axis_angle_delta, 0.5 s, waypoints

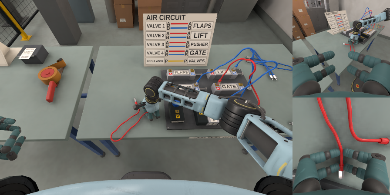R 448 -14 816, -4 8 -100, 90 44 -1, 2, tips 19 -9 109, 19 10 109, -19 11 107, -19 -10 107. L 267 364 1090, 67 -66 -34, -70 -71 0, 26, tips 19 21 109, 19 -21 109, -19 -21 109, -19 21 109. Base. Head 0 57. Camera 122 2 1479, 54 0 -84, 0 -100 0

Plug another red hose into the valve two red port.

right position: 0.3 -2.4 12.9; rotation: 0.91 -0.02 -0.40 29.3; gripper: 0.0; thumb: 0.0 1.0 -0.8; index: 0.0 -1.4 -1.2; middle: 0.0 -1.1 -0.8; ring: 0.0 1.1 -0.8
left position: 0.0 0.0 0.0; rotation: 0.89 -0.46 -0.02 0.1; gripper: 2.6; thumb: 0.0 0.0 0.0; index: 0.0 -0.1 0.0; middle: 0.0 0.0 0.0; ring: 0.0 0.0 0.0
base: 0.0 0.0 0.0
head: -0.1 -0.1
